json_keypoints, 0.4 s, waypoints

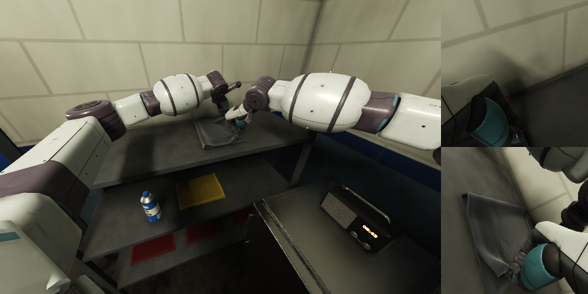R 724 226 1240, 40 -9 -91, 25 97 2, 0, tips 21 53 153, 24 74 155, 9 56 79. L 874 355 1244, 23 -21 -95, -75 -66 -3, 0, tips 22 -43 154, 26 -63 155, 9 -56 78. Head 25 33. Camera 117 38 1563, 76 35 -54, 42 -91 0
{"right": {"points": [676.0, 236.3, 1349.7, 721.9, 216.4, 1240.1, 726.9, 235.7, 1240.5], "thumb": [21.2, 53.2, 153.0], "index": [23.8, 73.6, 155.4], "middle": [9.0, 55.6, 79.0]}, "left": {"points": [846.5, 380.4, 1358.4, 866.1, 348.4, 1243.9, 881.2, 361.5, 1244.6], "thumb": [22.4, -43.4, 154.3], "index": [25.7, -63.3, 154.8], "middle": [8.8, -55.8, 78.4]}, "head": [0.436, 0.576]}

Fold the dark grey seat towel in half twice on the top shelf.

{"right": {"points": [675.1, 240.3, 1354.2, 720.9, 220.0, 1244.7, 726.0, 239.9, 1245.1], "thumb": [25.0, 80.7, 140.6], "index": [29.5, 43.7, 142.8]}, "left": {"points": [843.1, 381.0, 1363.7, 862.9, 348.9, 1249.3, 878.1, 362.0, 1250.0], "thumb": [24.3, -76.0, 141.9], "index": [30.7, -33.4, 140.5], "middle": [8.8, -56.1, 78.5]}}
